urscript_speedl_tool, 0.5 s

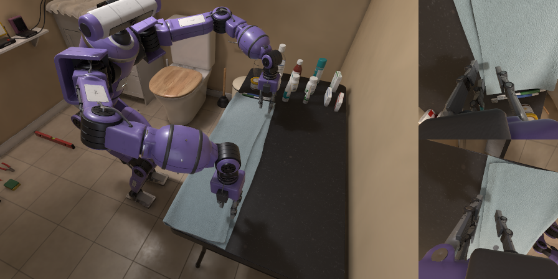R 66 750 402, 7 100 -4, -92 8 38, 36. L 290 752 961, 6 100 -2, -92 6 38, 36. Camera 833, 0 72 69, 100 0 0

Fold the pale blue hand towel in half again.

speedl(in_tool([-0.215, 0.011, 0.006, -0.04, 0.00, 0.00]), a=5) # right
rq_move(183) # right
speedl(in_tool([0.222, 0.007, 0.015, -0.01, 0.00, 0.00]), a=5) # left
rq_move(183) # left
